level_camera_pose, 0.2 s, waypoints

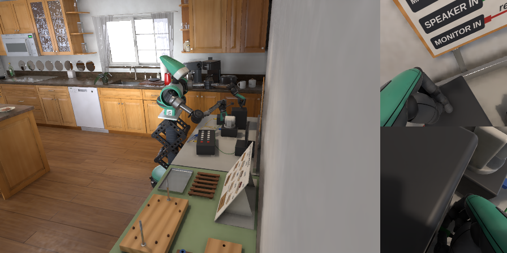R 344 862 2117, 35 86 37, -7 42 -90, 1, tips 18 34 107, 19 55 109, 7 45 62, -10 43 56, -22 42 51. L 454 696 2101, -3 98 -21, -99 0 15, 0, tips 9 -53 119, 19 -37 120, 6 -45 63, -10 -43 56, -22 -42 51. Base. Camera 899, -1 38 92, 100 3 0
R586715779535586537493542410001t500500500i500500500m500500500r500500500l500500500 L614674775497598479401500515000t500500500i500500500m500500500r500500500l500500500 B500500500

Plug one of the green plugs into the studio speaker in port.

R587716779535586537493542410000t502511495i503489493 L614676775497598479401500514000t509485493i503513492r500501500
